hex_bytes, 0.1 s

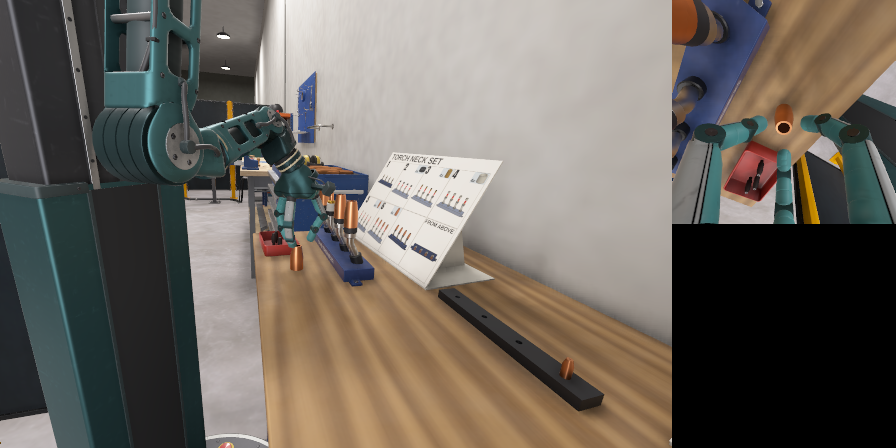R -80 206 645, 0 100 0, -94 0 -35, 46, tips 0 -31 152, 27 16 152, -27 16 152. Base. Camera 283, 1 26 97, 100 -4 0

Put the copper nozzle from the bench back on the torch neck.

8037FF87C800800800AFB800800800800800800800800800800800800
